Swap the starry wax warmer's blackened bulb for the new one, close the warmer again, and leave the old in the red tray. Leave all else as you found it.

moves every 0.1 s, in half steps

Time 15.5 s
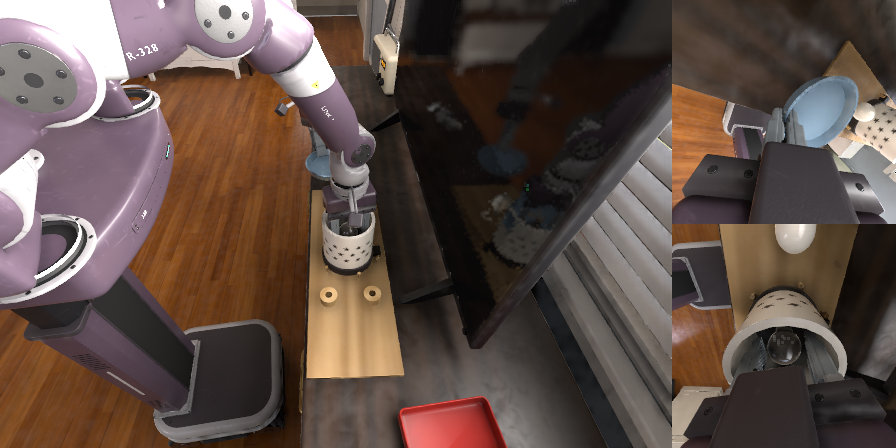C548 R506636366500600500597500526051e469522346 L489638442517591462537458417007e451525445

R498498499500614500500
R498498499500612500500
R499498498500612500500
R499498498500614500500
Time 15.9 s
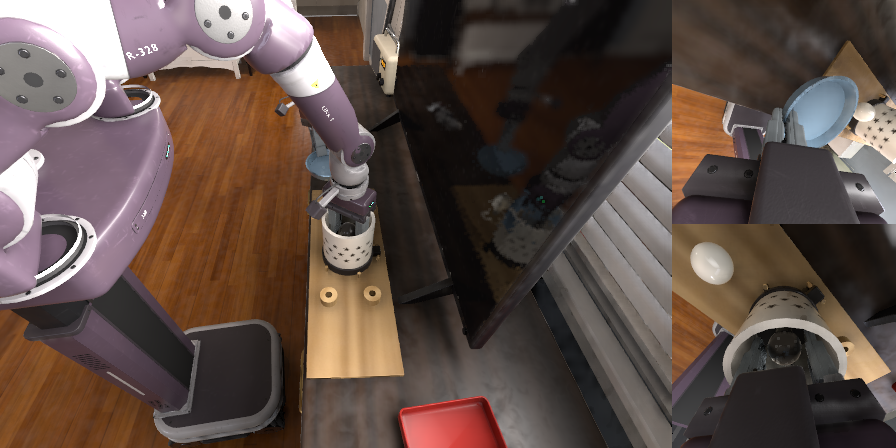C548 R506636366500600500578500437051e469522346 L489638442517591462537458417007e451525445

R499498498500614500500
R497500497500612500500
R497498497502612501500
R499498498502612499500
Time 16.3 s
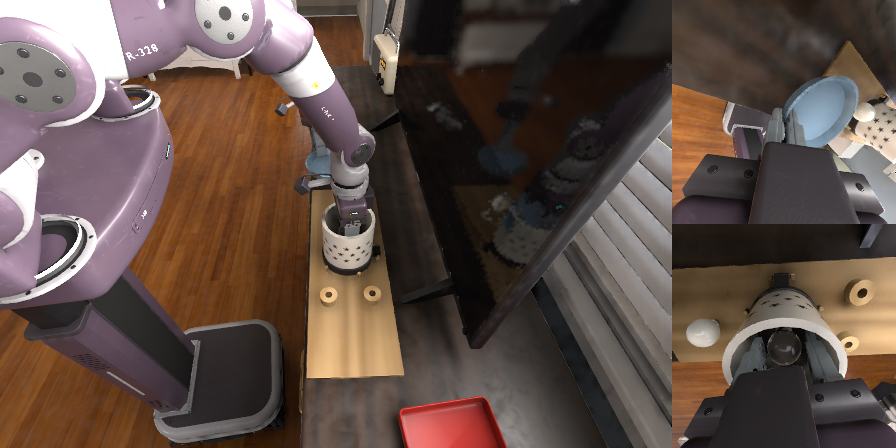C548 R505636366500600500505500400051e469522346 L489638442517591462537458417007e451525445

R499498498500614500500
R499498498500614500500
R499496498500612500500
R499496498500612500500
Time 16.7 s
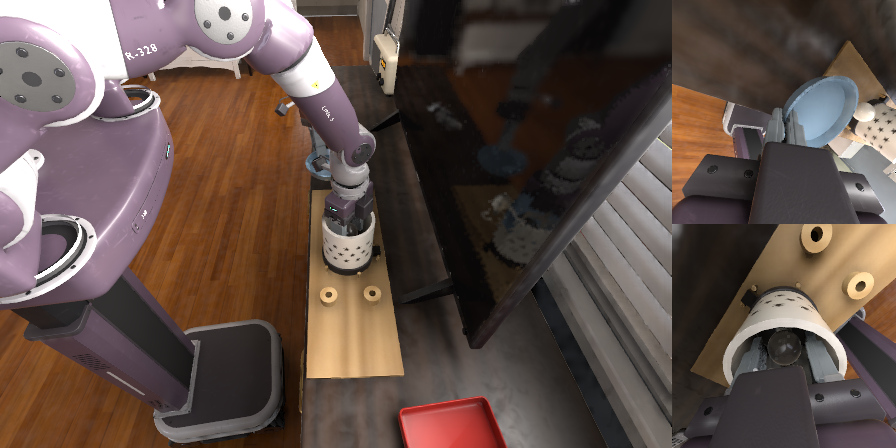C548 R506636366500600500430500429051e469522346 L489638442517591462537458417007e451525445

R497498497500612500500
R497498497501612498500
R497498497501614498500
R499498498500614500500
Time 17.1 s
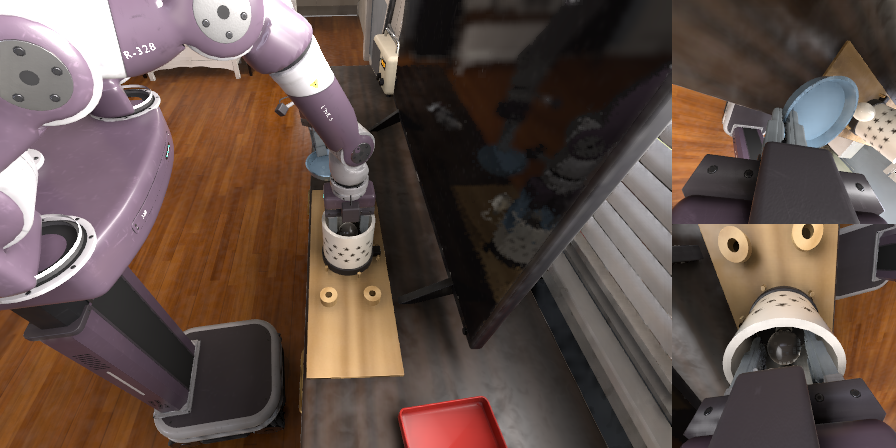C548 R505635366500600500400500505051e468522346 L489638442517591462537459417007e451525445

R499500498500612500500
R497500497500604500500
R497498497501568498500
hold
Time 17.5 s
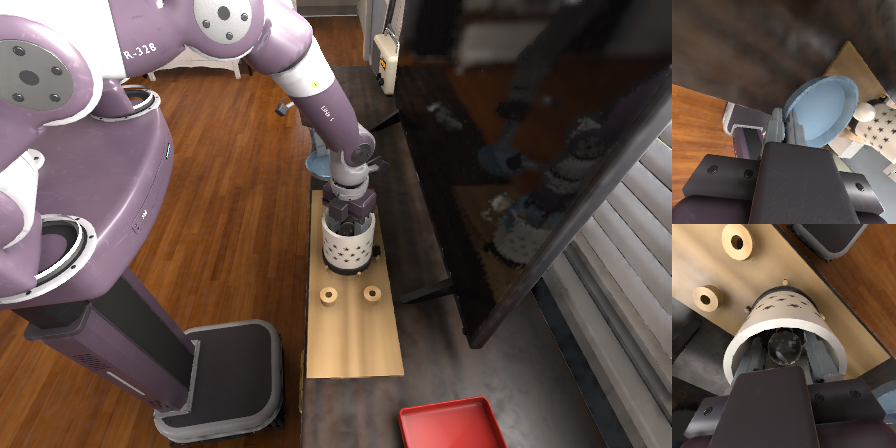C548 R505636365500600500421500561051e468522346 L489638442517591462537459417007e451525445

hold
R499498498500498500497
hold
R499500498502500501497
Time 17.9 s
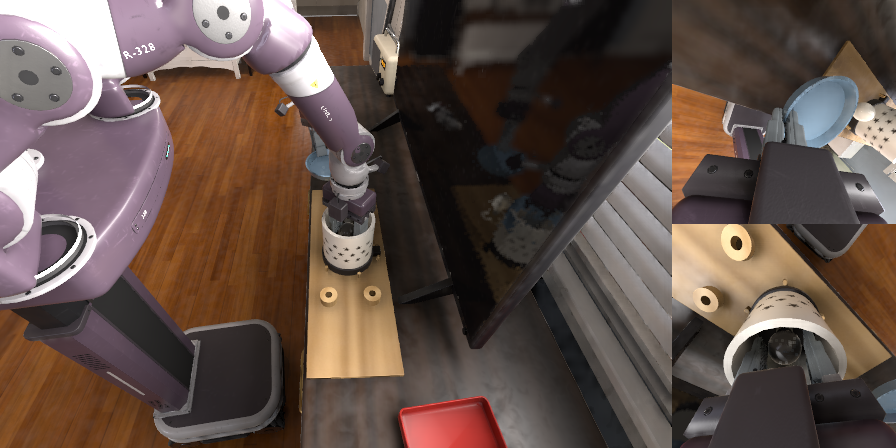C548 R506636366500600500421500561048e468522346 L489638442517591462537458417007e451525445

R497500497502500501497
R497498497500500500500
R498496499500500500497
R498498499
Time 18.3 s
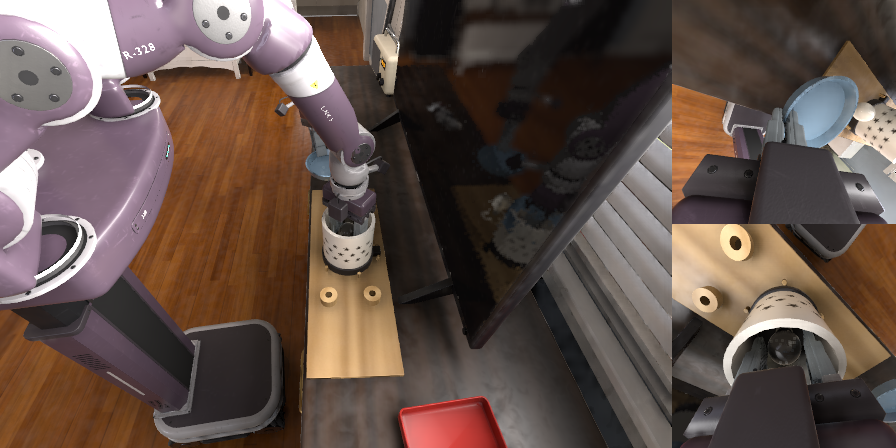C548 R505635366500600500421500561046e468522346 L489638442517591462537459417007e451525445

hold
R499498498500500500497
R499498498
R499498498500500500497
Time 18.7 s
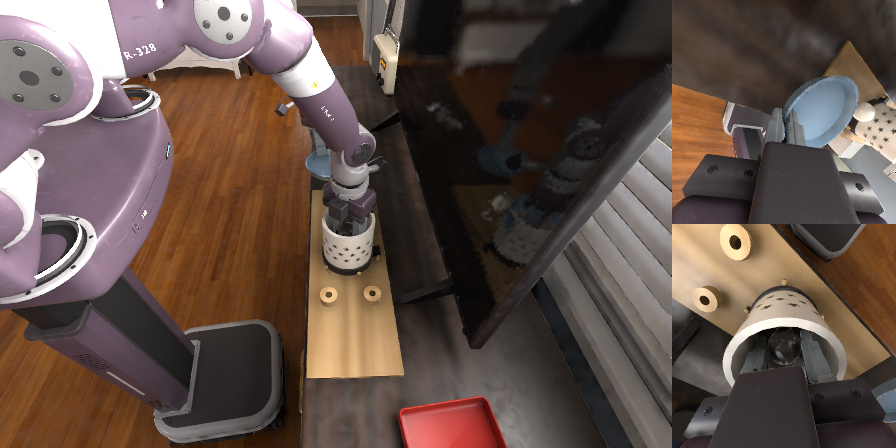C548 R505636366500600500421500561040e468522346 L489638442517591462537459417007e451525445

hold
R497498497500500500497
hold
R497498497500492500497
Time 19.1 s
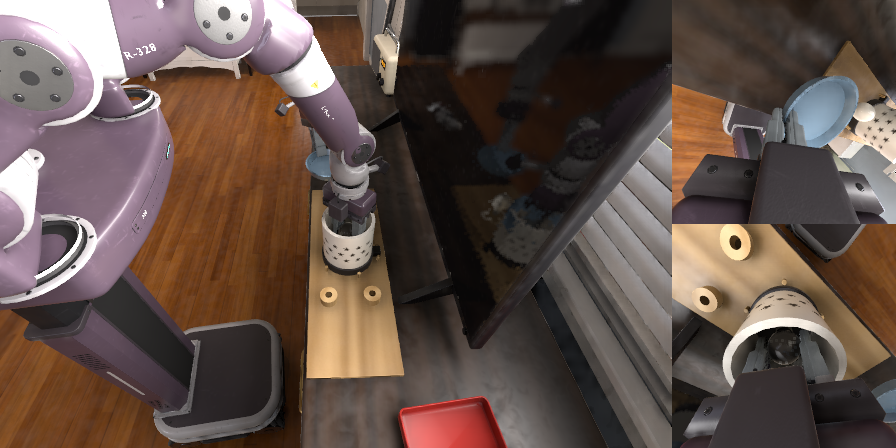C548 R505636366500600500420500561039e468522346 L489638442517591462537459417007e451525445

R499498498500454500497
R499498498500412500497
R499498496500392500497
R499500496500388500497
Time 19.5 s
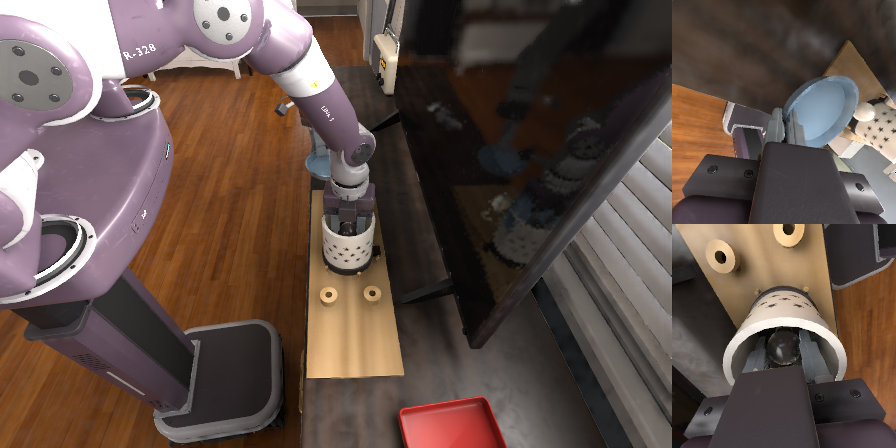C548 R505636366500600500400500502039e468522346 L489638442517591462537458417007e451525445

R499500498500386500497
R499500498500386500497
R499500498500386500497
R499500496500386500497
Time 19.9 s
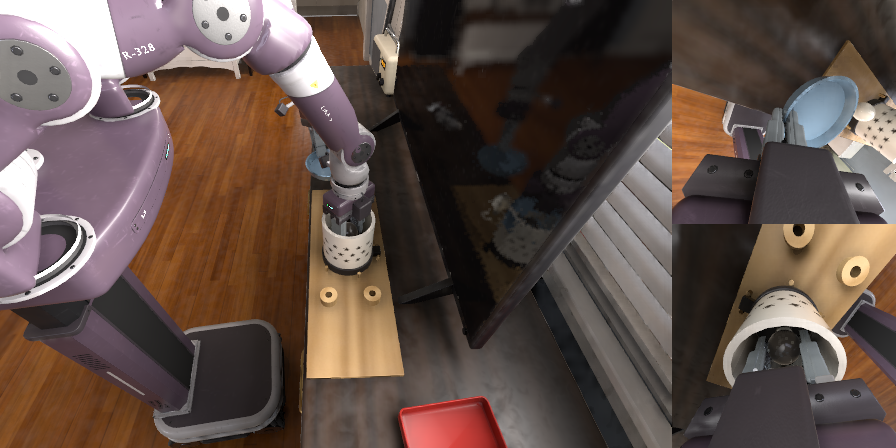C548 R505635366500600500432500427039e468522346 L489638442517591462537459417007e452525445

R499500496500388500497
R499500496500388500497
R499498496500388500500
R499498498500386500497
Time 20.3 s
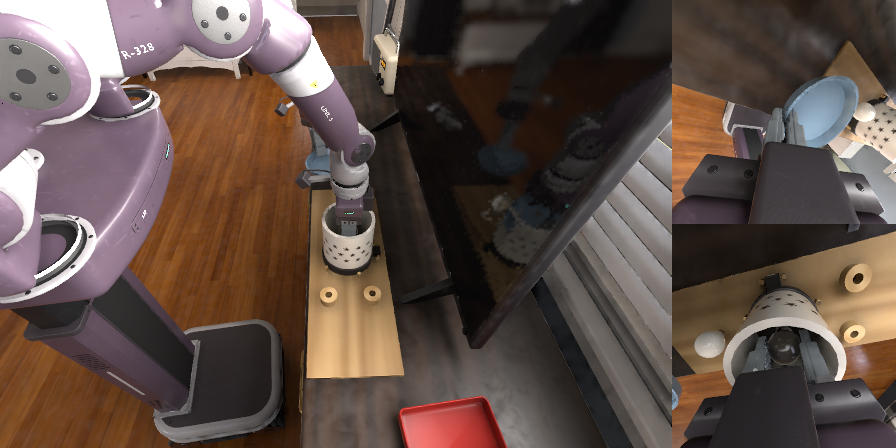C548 R506635366500600500508500400039e468522345 L489638442517591462537458417007e452525445

R499498498500386500500
R499498498500388500497
R499498498500388500497
R499498498500388500497
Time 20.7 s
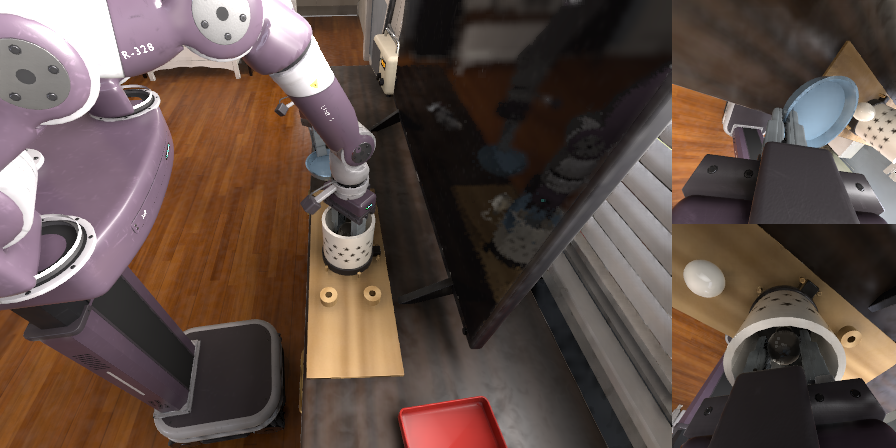C548 R506635366500600500579500439039e468522345 L489638442517591462537459417007e451525445

R499498498500386500497
R499498498500386500497
R499498496500386500497
R499498496500388500497
